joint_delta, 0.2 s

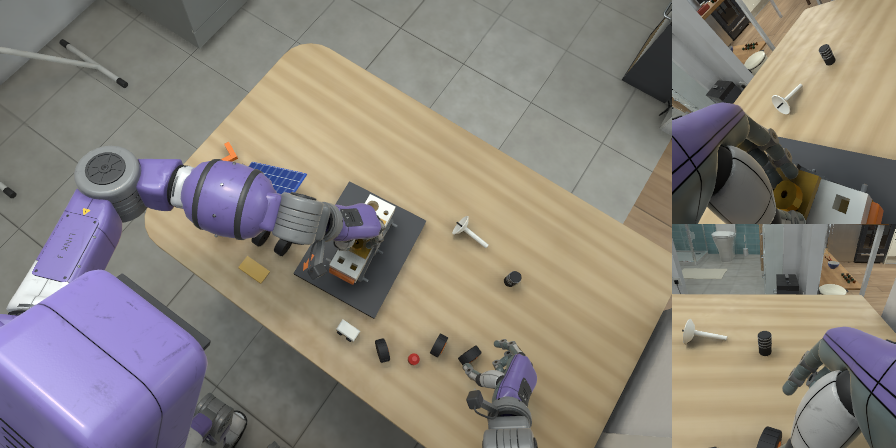R joints 89 83 -84 111 54 -28 77, 509 -319 86, 17 48 -86, 94 -34 0, 38, tips 15 11 125, 15 83 126, 6 43 74, -10 40 66. L joints 105 29 -87 100 56 -61 42, 546 -11 116, 0 1 -100, -82 57 1, 29, tips 13 -24 124, 25 -68 126, 6 -68 125, -10 -41 58. Torso joints 430. Base. Camera 271 -150 1058, 28 19 -94, 58 -82 0

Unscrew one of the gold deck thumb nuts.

R498499499498498501501501t500500500i500500500m500500500r500500500 L513512491428713597148507t501503500i499496500m500497500r500501506 T501 B500500500
